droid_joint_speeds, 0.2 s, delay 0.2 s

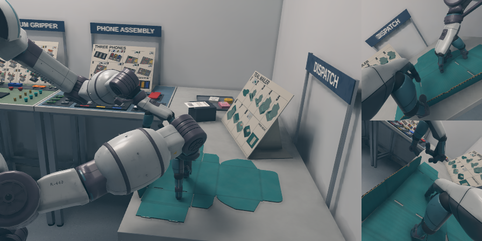R joints 61 23 -39 82 68 -80 -48, 742 -61 870, 0 -4 -100, 15 99 -4, 70, tips 23 1 154, 18 129 152, 9 54 84. L joints 50 39 -44 120 20 -77 45, 674 118 943, 16 -2 -99, -97 15 -16, 26, tips 24 -26 134, 25 -90 135, 8 -54 93. Torso joints 515. Base. Camera 705 -994 1447, 2 93 -36, 100 -1 4

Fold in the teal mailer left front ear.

[-0.01, 0.00, 0.00, 0.00, 0.00, 0.00, 0.00, 0.54, 0.001, 0.018, 0.001, -0.001, -0.013, -0.001, 0.000, 0.000, -0.011, -0.22, 0.57, 0.06, 0.04, 0.17, 0.97, -0.38, 0.79, 0.000, 0.000, 0.000, 0.000, 0.000, 0.000, 0.000, 0.000, 0.000, 0.001, 0.000, 0.000, 0.00]
